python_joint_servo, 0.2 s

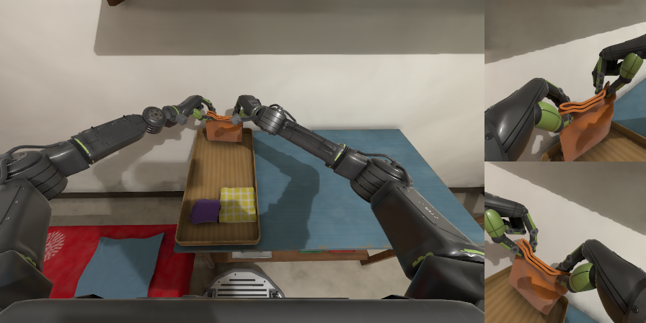R joints 61 19 -68 79 16 -36 64, 672 21 979, 43 38 -82, 84 18 52, 2, tips 15 34 126, 26 49 125, 8 52 126, -11 43 56, -22 42 51. L joints 71 40 -85 73 132 -8 -34, 677 123 976, 34 -56 -76, -79 27 -55, 5, tips 15 -36 124, 24 -57 125, 6 -57 125, -10 -43 56, -22 -41 51. Torso joints 449. Base. Head 0 51. Camera 101 1 1412, 62 0 -78, 0 -100 0
right.servo_j([1.071, 0.339, -1.187, 1.372, 0.274, -0.634, 1.117])
right.gripper.move(0.002)
right.move_thumb(0.015, 0.034, 0.126)
right.move_index(0.026, 0.049, 0.125)
right.move_middle(0.008, 0.052, 0.126)
right.move_ring(-0.011, 0.043, 0.056)
right.move_little(-0.022, 0.042, 0.051)
left.servo_j([1.233, 0.704, -1.479, 1.266, 2.307, -0.132, -0.599])
left.gripper.move(0.005)
left.move_thumb(0.015, -0.036, 0.124)
left.move_index(0.024, -0.057, 0.125)
left.move_middle(0.006, -0.057, 0.125)
left.move_ring(-0.010, -0.043, 0.056)
left.move_little(-0.022, -0.041, 0.051)
torso.move(0.449)
base.move(0.000, 0.000, 0.000)
head.move(0.002, 0.899)

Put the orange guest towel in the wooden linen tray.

right.servo_j([1.015, 0.351, -1.170, 1.423, 0.201, -0.647, 1.144])
right.gripper.move(0.000)
right.move_thumb(0.018, 0.061, 0.116)
right.move_index(0.021, 0.038, 0.121)
right.move_middle(0.005, 0.040, 0.119)
right.move_little(-0.021, 0.041, 0.051)
left.servo_j([1.189, 0.732, -1.466, 1.323, 2.292, -0.094, -0.611])
left.gripper.move(0.000)
left.move_thumb(0.017, -0.055, 0.117)
left.move_index(0.022, -0.047, 0.121)
left.move_middle(0.005, -0.048, 0.121)
left.move_ring(-0.010, -0.044, 0.056)
left.move_little(-0.021, -0.041, 0.051)
head.move(0.002, 0.897)
